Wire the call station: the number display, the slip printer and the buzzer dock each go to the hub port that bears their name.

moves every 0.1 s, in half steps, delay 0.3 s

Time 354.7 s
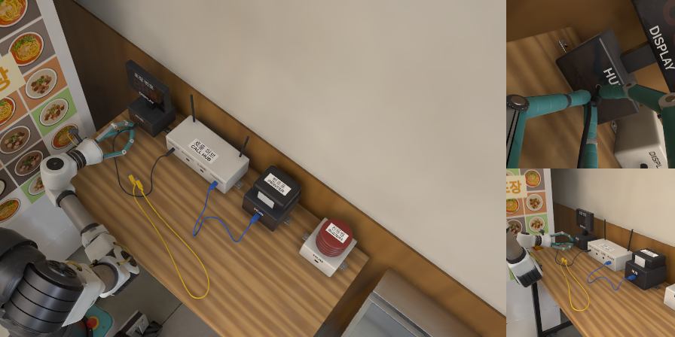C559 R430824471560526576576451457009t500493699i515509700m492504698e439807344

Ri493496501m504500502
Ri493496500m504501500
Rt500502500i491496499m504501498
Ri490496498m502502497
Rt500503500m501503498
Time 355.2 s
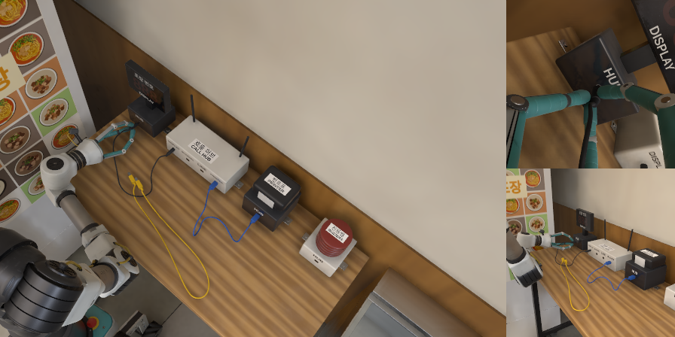C559 R430824471560526576576451457008t500493699i514507701m492504701e439807344

Rm502503498
Rm505500497
hold
hold
R500494500503500499500
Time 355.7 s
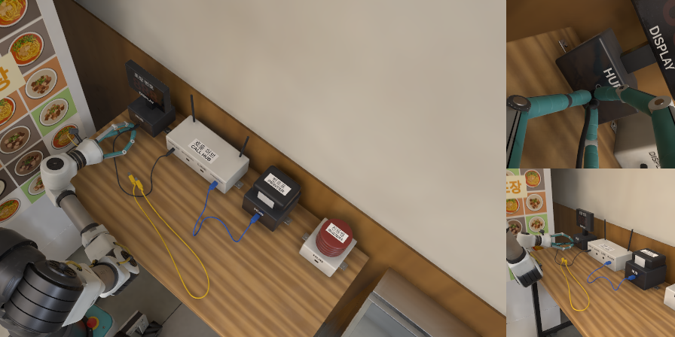C559 R430824471560526576576451457008t500494700i510506702m489508700e439807344

R500490500503498497500
R501488503504498495500e515496505
R503488503503498497500
hold
hold
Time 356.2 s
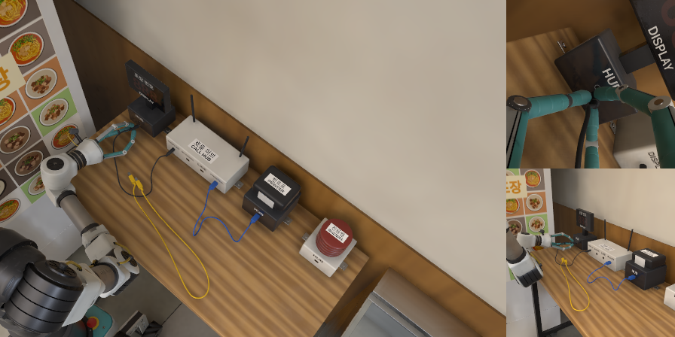C559 R430823472560525576576451457007t500494700i510505702m489508699e440807344

hold
hold
R495496503
R494496504
R494498504
R496498505
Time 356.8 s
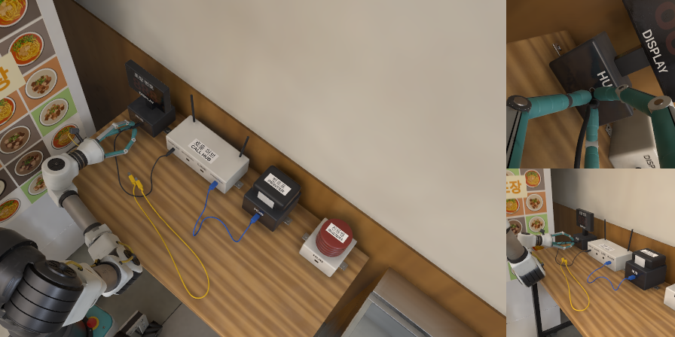C559 R431822472560524577575450457007t500494700i510505702m489508699e441807345

hold
R499498504
R501500503
R501500503
hold
